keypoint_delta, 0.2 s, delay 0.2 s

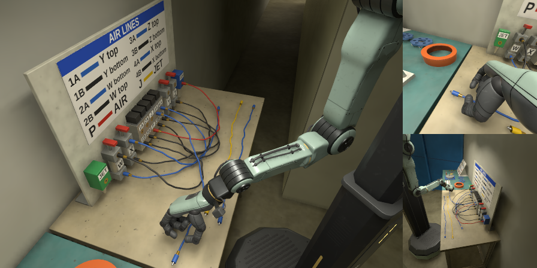R -60 722 362, -12 90 -42, -94 4 35, 10, tips 23 36 128, 23 77 131, 8 52 89, -14 48 79. Base. Camera 762, 0 66 76, 100 0 0

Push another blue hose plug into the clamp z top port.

R486530465499499496492499501t500500500i500500500m500500500r500500500 B500500500
